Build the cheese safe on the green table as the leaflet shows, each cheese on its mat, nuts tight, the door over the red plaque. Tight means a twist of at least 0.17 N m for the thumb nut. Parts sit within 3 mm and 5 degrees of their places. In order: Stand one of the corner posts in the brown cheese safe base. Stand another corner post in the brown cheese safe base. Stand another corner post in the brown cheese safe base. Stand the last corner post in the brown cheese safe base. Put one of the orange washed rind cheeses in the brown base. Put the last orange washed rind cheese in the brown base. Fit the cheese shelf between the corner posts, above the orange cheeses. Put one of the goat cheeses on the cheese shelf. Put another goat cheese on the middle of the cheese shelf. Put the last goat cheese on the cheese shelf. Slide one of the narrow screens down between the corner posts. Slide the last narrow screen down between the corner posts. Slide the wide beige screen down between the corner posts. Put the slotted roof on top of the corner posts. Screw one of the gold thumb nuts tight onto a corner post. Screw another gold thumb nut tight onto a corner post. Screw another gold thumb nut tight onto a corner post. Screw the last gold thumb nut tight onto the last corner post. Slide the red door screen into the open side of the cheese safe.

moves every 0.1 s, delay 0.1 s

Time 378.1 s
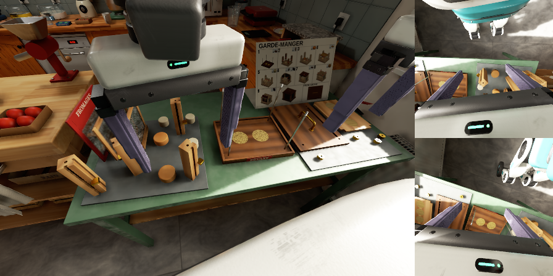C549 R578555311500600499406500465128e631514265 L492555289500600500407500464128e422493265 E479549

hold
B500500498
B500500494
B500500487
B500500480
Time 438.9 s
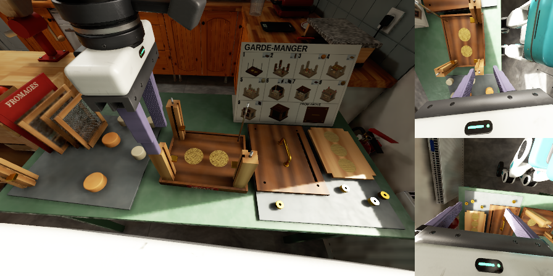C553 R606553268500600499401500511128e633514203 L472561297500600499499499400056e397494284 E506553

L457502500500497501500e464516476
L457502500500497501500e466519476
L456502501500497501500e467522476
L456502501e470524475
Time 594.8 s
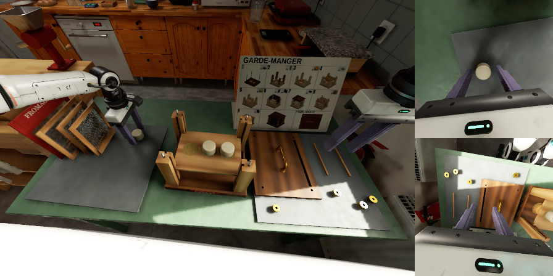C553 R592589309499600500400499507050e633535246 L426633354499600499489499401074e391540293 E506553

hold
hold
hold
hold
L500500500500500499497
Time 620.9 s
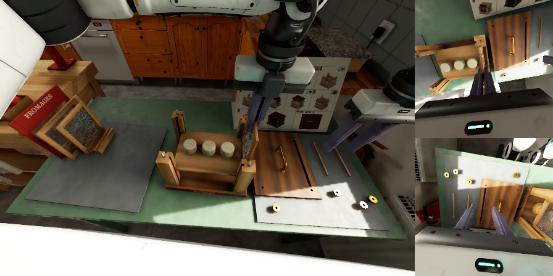C553 R592589309499600500400499507050e633535246 L531578317501600499599499489005e456507304 E506553

L499505500
L500504499
L500504499
L500504499
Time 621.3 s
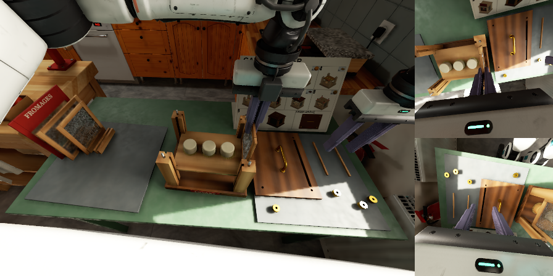C553 R592589309499600500400499507050e633535246 L531580317501600499599499489005e456508305 E506553

L500502500
hold
hold
hold
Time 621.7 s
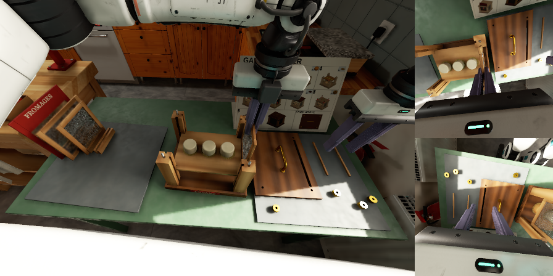C553 R592589309499600500400499507050e633535246 L531581317501600499599499489005e456509305 E506553

L500501500
L500503500
L500506500
L499509499
L499512499
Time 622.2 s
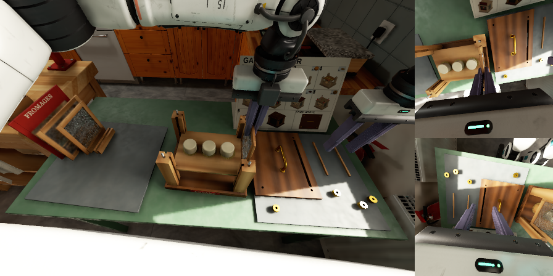C553 R592589309499600500400499507050e633535246 L531583317501600499599499489005e456510305 E506553

L500514499
L500515499
L500515499
L500515500
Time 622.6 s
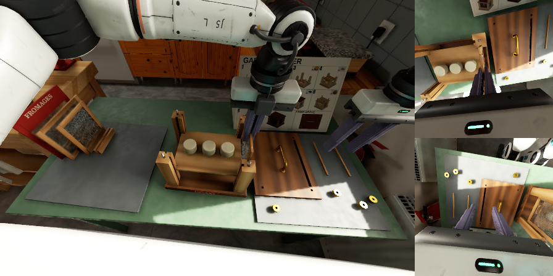C553 R592589309499600500400499507050e633535246 L531590317501600500599499489005e456513306 E506553

L500515500
L500516500
L500516499e501504501
L500515499
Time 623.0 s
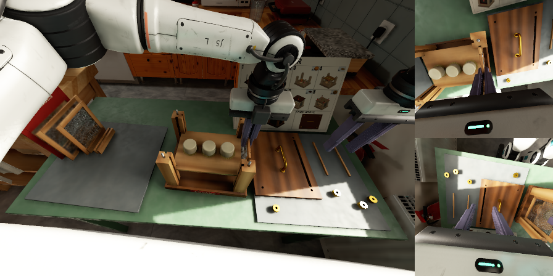C553 R592590309499600500400499507050e633536246 L531597317501600499599499489005e457516307 E506553

L500515499
L500516499
L500515500
L500521500
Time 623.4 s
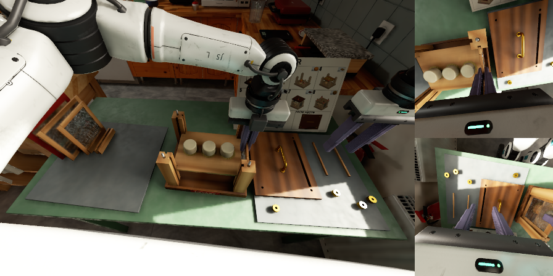C553 R592590309500600500400500507050e633536247 L531601318501600499599499489005e458518308 E506553

L500527500
R501502502499500500500 L500534500
L500538499499500499500
L501502503499500500500
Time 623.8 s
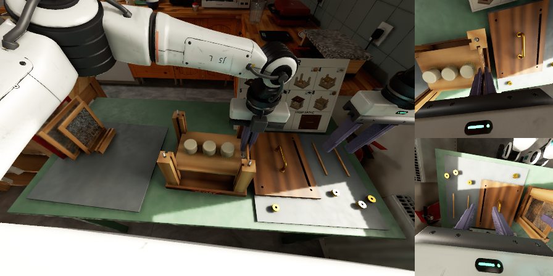C553 R592590309500600500400500507050e633536247 L531603318501600500599499489006e459519308 E506553

hold
L501494502499500501500
hold
hold
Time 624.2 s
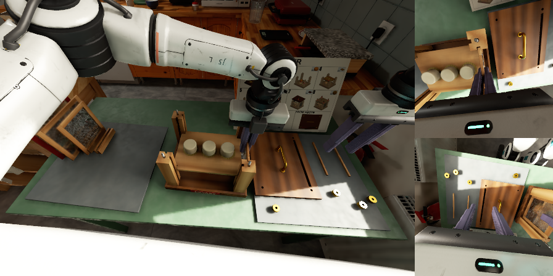C553 R592590309500600499400500507050e633536246 L531602317500600499599500489005e458518307 E506553

L501500500501500499514
L501499500501500500513
L501499500500500500500
hold
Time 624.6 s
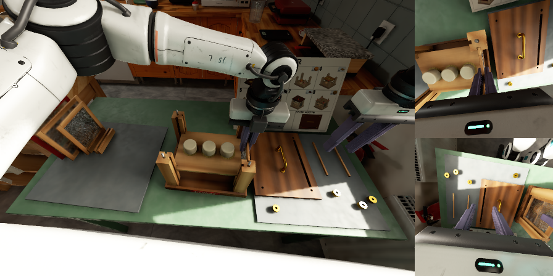C553 R592590309500600499400500507050e633536246 L531602318500600500599500489018e458518307 E506553

hold
hold
L500497501
L500492501
L499486501
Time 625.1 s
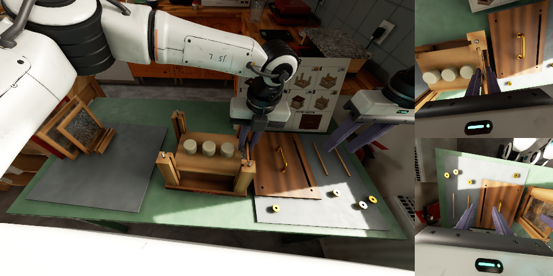C553 R592590309500600499400500507050e633536246 L531601318500600500599500489018e458518307 E506553

L499481500
L500475501
L498473501
L484479503
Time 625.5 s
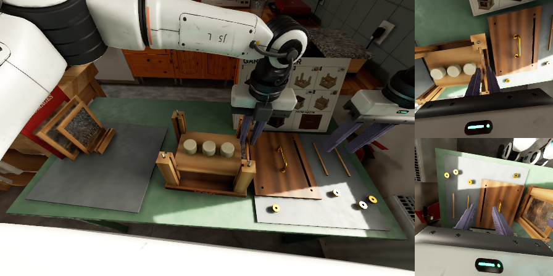C553 R592590309500600499400500507050e633536246 L531590318501600500599499489018e457513306 E506553

L469489506500500500504
L459495508
L454498508
L452500509
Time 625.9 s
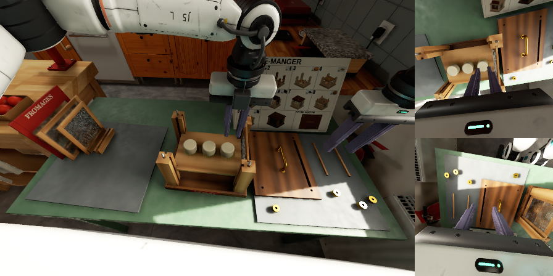C553 R592590309499600499400499507050e633536246 L514587321501600500599499489022e440510307 E506553

L452500510
L453500510
L455501509
L455501510
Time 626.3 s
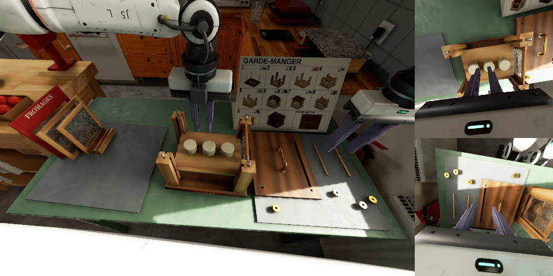C553 R592590309499600499400499507050e633536246 L494587326501600500599499489022e421511305 E506553

L453500510e463500488
L452500510
L453501510
L454501510
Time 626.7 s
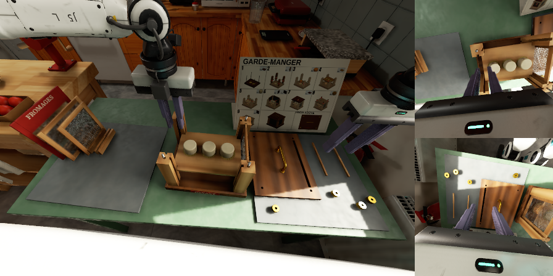C553 R592591309499600499400500507050e633536246 L473588331501600500599499489022e404513299 E506553

L454501510500500501504
L453501510
L453500510
L453499510
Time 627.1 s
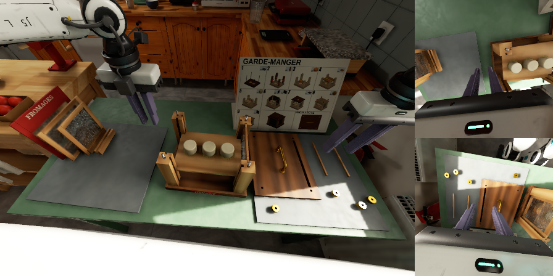C553 R592591309499600499400499507050e633536246 L452588335501600500599499489026e391516291 E506553

L453499510e479504480
L453499510e481504481
L453499509e483506482
L453499509e485505483
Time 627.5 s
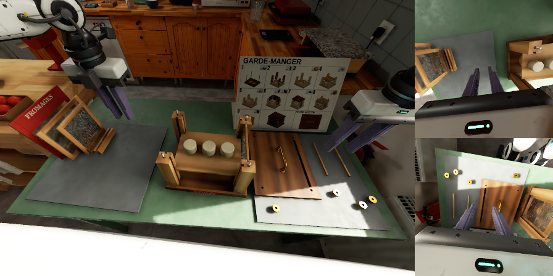C553 R592590309499600499400500507050e633536246 L432587340501600500599499489026e382518282 E506553

L453499509
L453499510
L452501510
L452501510
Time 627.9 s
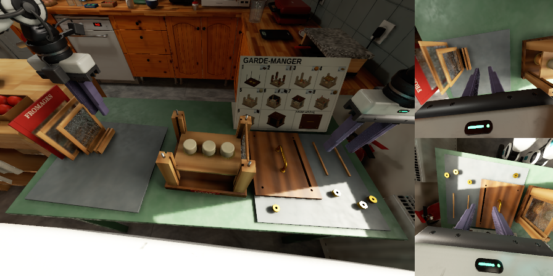C553 R592589309499600499400500507050e633536246 L411586344501600500599499489026e377521276 E506553

L452500509500500500505
L453500509
L456501509e498500497
L464507508501500501497
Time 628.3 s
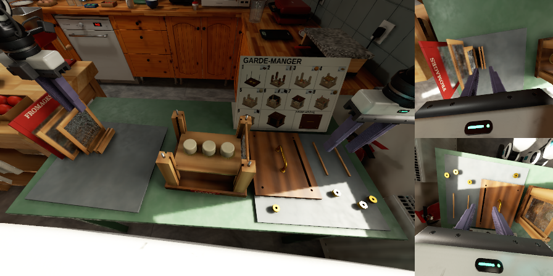C553 R592590309500600499400500507050e633536246 L390587348502600500599498489031e375523274 E506553

L473512506
L484517504
L494518502500500501507
L500519501
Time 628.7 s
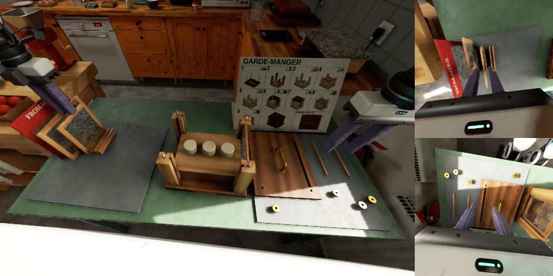C553 R592590309500600499400500507050e633536246 L382594350501600500599499489028e375525275 E506553

L501518500
L501518500
L500517500
L500513501
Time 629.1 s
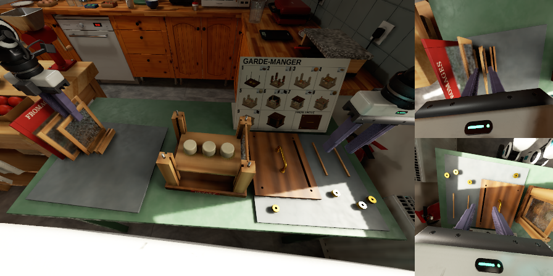C553 R592590309500600499400500507050e633536246 L383602350501600500599499489028e375527275 E506553

L501509500
L501504500
hold
hold
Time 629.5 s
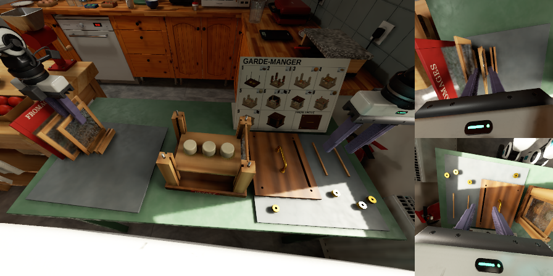C553 R592590309500600499400500507050e633536246 L383604350501600500599499489028e375528275 E506553

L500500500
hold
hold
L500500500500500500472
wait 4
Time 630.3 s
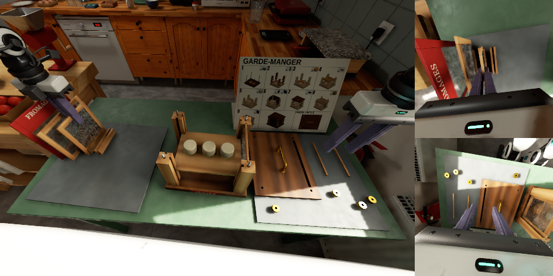C553 R592590309500600499400500507050e633536246 L383604350500600500599500489005e375528275 E506553

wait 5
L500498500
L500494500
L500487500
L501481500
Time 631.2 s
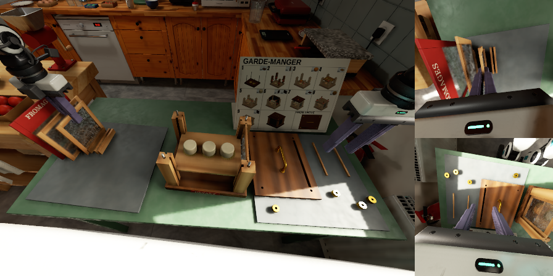C553 R592590309500600499400500507050e633536246 L383602350501600500599499489006e375527275 E506553

L504476500
L508473499
L520472495e500489498
L530474491e500489497
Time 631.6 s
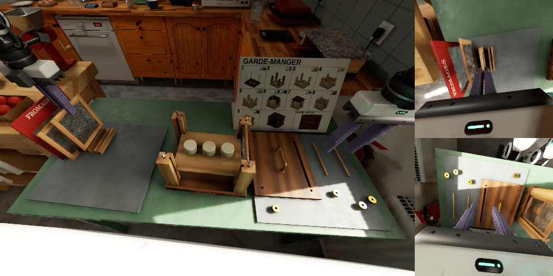C553 R592590309500600499400500507050e633536246 L387590349501600500599500489005e375524274 E506553

L534476490e501491498
L536478491e502492501
L537480491e504492503
L538480491e505491504
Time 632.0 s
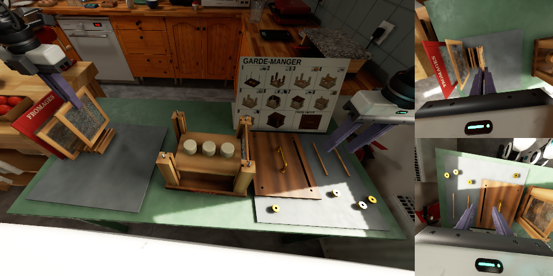C553 R592590309500600499400500507050e633536246 L403580345500600501599500489005e376520274 E506553

L537480491e506491506
L538479492e508489508
L537480491500500499500e509488508
L536479491
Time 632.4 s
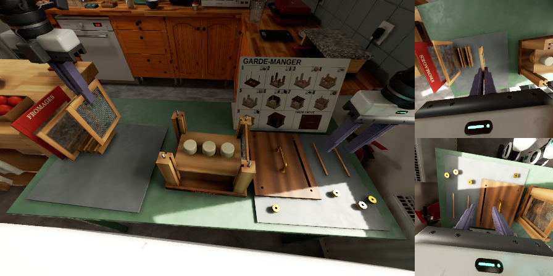C553 R592590309500600499400500507050e633536246 L419571341500600501599500489005e379515277 E506553

L536479491
L537479492
L538479491
L538479490
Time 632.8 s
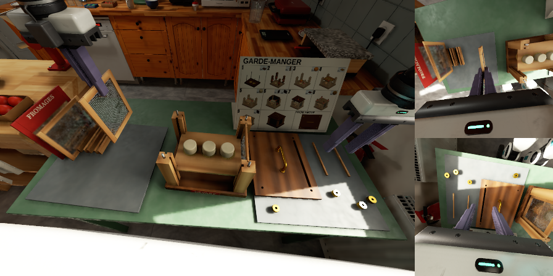C553 R592590309500600499400500507050e633536246 L436562337501600501599499489005e385509282 E506553

L539480489
L539483489e519483510
L539487489e520483510
L539491489e521487510
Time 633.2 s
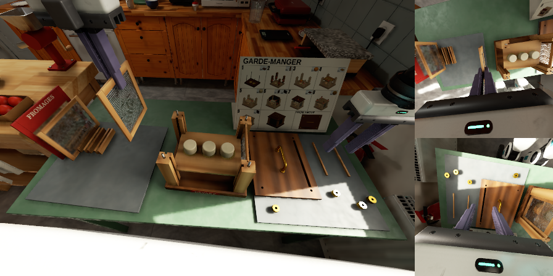C553 R592590309500600499400500507050e633536246 L453555332501600501599500489005e393502287 E506553

L538496489e521490510
L537498489
L534499490
L530501491
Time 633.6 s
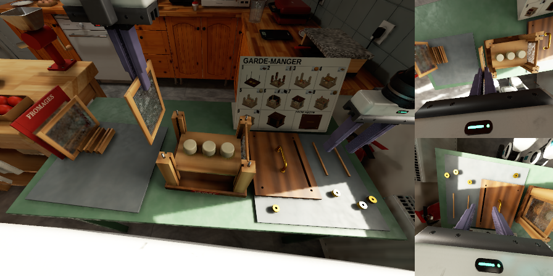C553 R592590309500600499400500507050e633536247 L469553327500600501599500489005e403498291 E506553

L521507494
L511513496
L504512498
L501508500
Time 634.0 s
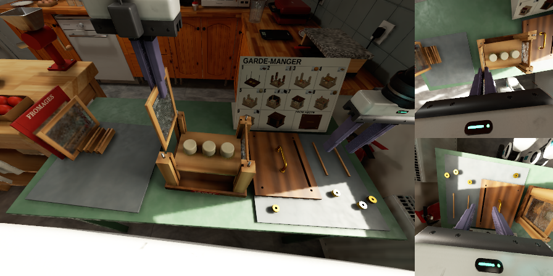C553 R592590309500600499400500507050e633536246 L475557325501600500599499489005e406498293 E506553

hold
hold
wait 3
L499500500
L499499500
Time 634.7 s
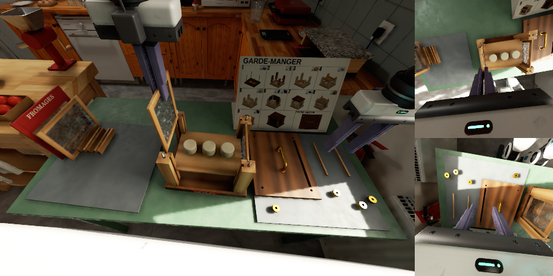C553 R592590309500600499400500507050e633536246 L475558325501600500599499489005e406499293 E506553

hold
L499498499
hold
hold
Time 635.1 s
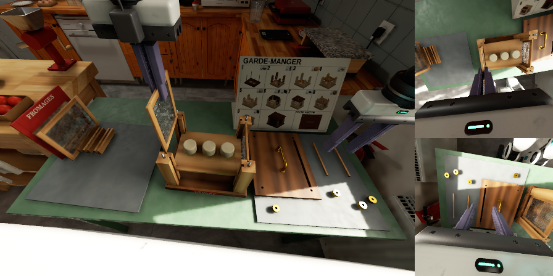C553 R592590309500600499400500507050e633536246 L475557325501600501599499489005e406499293 E506553

L500500500499499501500
hold
L500500500500500500500
hold
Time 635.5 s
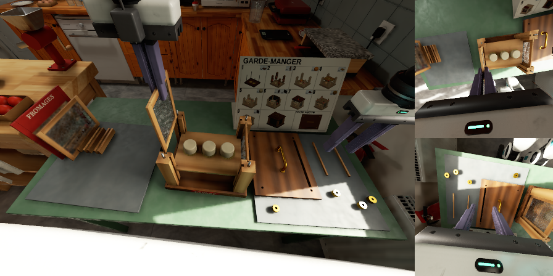C553 R592590309500600499400500507050e633536246 L474557325500600500599500489005e406498293 E506553

hold
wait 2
L500500499
L500501499
L501502500
